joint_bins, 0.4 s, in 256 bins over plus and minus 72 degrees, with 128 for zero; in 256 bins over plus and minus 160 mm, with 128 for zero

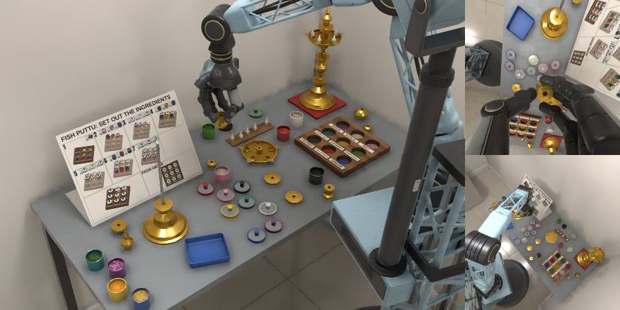R joints -30 19 17 100 -6 63 20, 506 435 344, -1 0 -100, 87 49 -1, 28, tips 0 -22 175, 30 4 175, 0 29 179, -30 4 175. Torso joints 459. Base. Camera -792 842 1284, 74 -25 -63, -32 -95 0

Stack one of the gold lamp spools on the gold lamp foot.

116 137 131 108 125 140 139 23 128 128 128 128 128 128 128 128 128 128 128 128 128 128 128 128
